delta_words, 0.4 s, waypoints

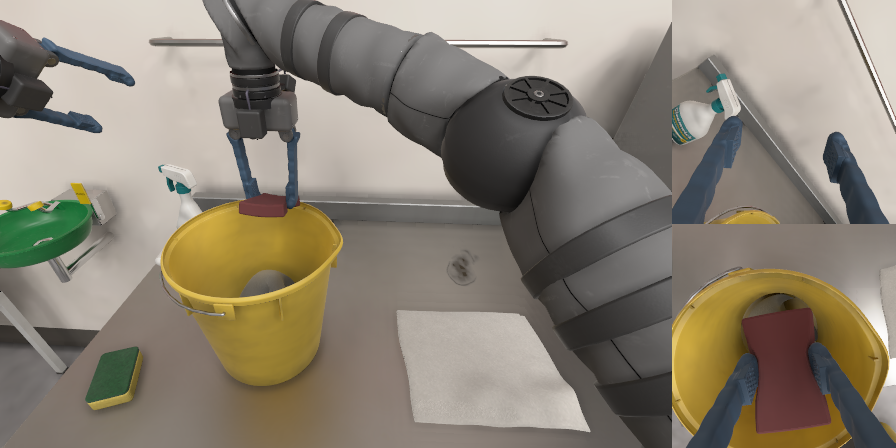R -107 247 464, 0 100 5, 99 0 -14, 49. L -364 106 517, 13 41 90, 68 -70 22, 80. Head 3 33. Camera 567, 0 55 84, 100 0 0

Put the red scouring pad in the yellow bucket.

R left 26 down 91 near 21 tipnear 2 cw 1 close 1 L right 0 tipaway 0
